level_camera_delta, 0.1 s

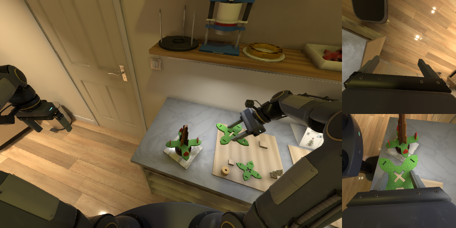R 282 493 369, -57 82 2, 6 1 100, 61. L -474 421 335, 0 100 0, -100 0 -3, 110. Base. Camera 1585, 0 71 70, 100 0 0

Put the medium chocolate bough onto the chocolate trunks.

R468483502500496500497
